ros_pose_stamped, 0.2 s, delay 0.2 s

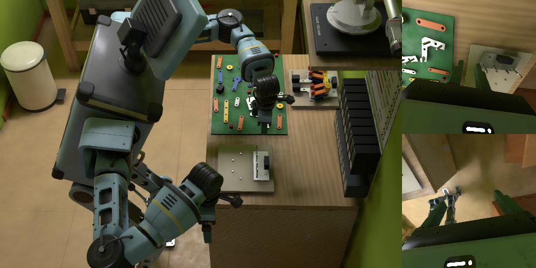R 329 -383 221, 0 0 -100, 0 -100 0, 110. L 504 73 105, 0 -1 -100, -8 -100 1, 27. Base. Camera 417 -1182 1563, -7 64 -76, 100 5 -5
right_pose: {position: {x: 0.3289, y: -0.3830, z: 0.2209}, orientation: {x: -1.000, y: 0.000, z: 0.000, w: 0.001}}
right_gripper: {position: 0.1100}
left_pose: {position: {x: 0.5036, y: 0.0735, z: 0.1046}, orientation: {x: 0.999, y: -0.038, z: 0.001, w: 0.003}}
left_gripper: {position: 0.0267}
base: {forward: 0.0000, left: 0.0000, turn_left: 0.000}

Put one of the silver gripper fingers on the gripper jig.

right_pose: {position: {x: 0.3289, y: -0.3832, z: 0.2211}, orientation: {x: -1.000, y: 0.000, z: 0.000, w: 0.000}}
left_pose: {position: {x: 0.4980, y: 0.1873, z: 0.1050}, orientation: {x: 0.996, y: -0.084, z: 0.000, w: -0.001}}
base: {forward: -0.0001, left: 0.0001, turn_left: 0.000}
